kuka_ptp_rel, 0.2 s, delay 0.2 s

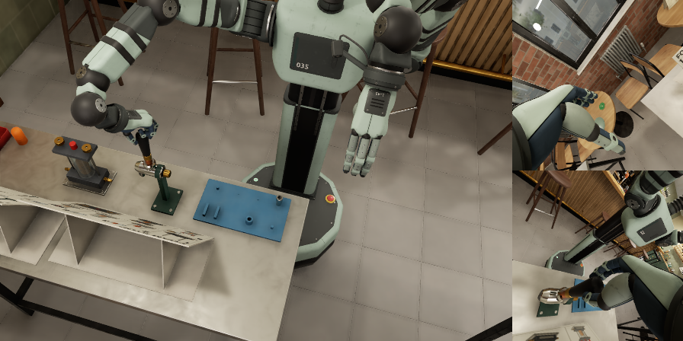R joints 130 30 -6 63 -39 -102 -128, 462 -377 292, 0 0 -100, -83 56 0, 24, tips 12 21 104, 20 56 106, 5 58 105, -8 34 53. L joints 157 5 44 65 62 -44 -31, 552 113 551, 0 0 -100, -100 0 0, 81, tips 13 10 103, 18 -89 104, 3 -89 105, -11 -90 102. Torso joints 834. Base. Camera 1042 43 1126, -56 -12 -82, -27 96 4

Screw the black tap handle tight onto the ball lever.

R: PTP_REL {A1 8.28, A2 3.21, A3 -3.76, A4 9.06, A5 6.83, A6 13.79, A7 11.51}
R: GRIP(8.1)
R: SET_thumb({thumb_x 0.8, thumb_y 4.0, thumb_z -2.1})
R: SET_index({index_x -0.7, index_y -2.3, index_z -1.2})
R: SET_middle({middle_x -0.8, middle_y -2.1, middle_z -1.1})
